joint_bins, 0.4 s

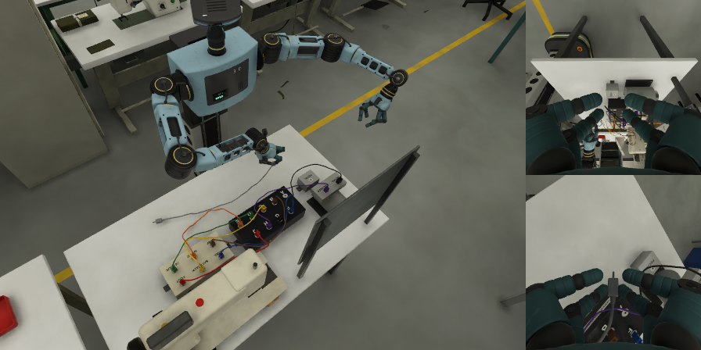R joints 80 26 -104 115 70 -50 44, 349 69 161, 3 46 -89, 64 67 37, 20, tips 19 -19 109, 19 18 108, -19 13 129, -19 -14 129. L joints 80 69 -82 52 -63 95 -17, 480 488 254, 0 -50 -87, 100 -1 1, 24, tips 19 20 109, 19 -20 109, -19 -21 131, -19 21 131. Torso joints 794. Base. Camera 954 -541 1306, -41 38 -83, 61 79 6

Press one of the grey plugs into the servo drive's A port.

148 111 121 120 130 111 104 47 128 128 128 128 128 128 128 128 128 128 128 128 128 128 128 129 128 128 129 53 128 128 128 128 128 128 128 128 128 128 128 128 127 128 128 128
